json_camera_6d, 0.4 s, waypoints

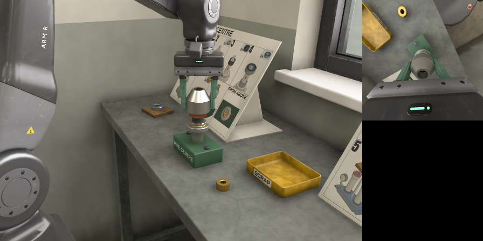R 41 -42 825, 0 92 39, -100 -2 5, 58. Base. Camera 425, 0 -92 -39
{"arm": {"position": [0.041, -0.042, 0.825], "rotation": [-0.053, 0.389, -0.920, -0.999, -0.023, 0.048], "gripper": 0.058}, "base": [0.000, 0.000, 0.000]}

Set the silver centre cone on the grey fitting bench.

{"arm": {"position": [0.042, -0.090, 0.805], "rotation": [-0.053, 0.390, -0.919, -0.999, -0.023, 0.048], "gripper": 0.047}, "base": [0.000, 0.000, 0.000]}
